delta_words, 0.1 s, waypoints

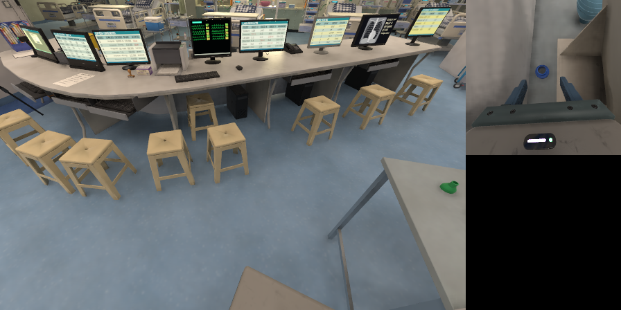R 901 557 -118, 58 81 -7, -14 1 -99, 68. Base. Camera 735, 0 70 72, 100 0 0

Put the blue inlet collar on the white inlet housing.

R right 30 down 65 near 5 ccw 1 tipleft 1 B501500500
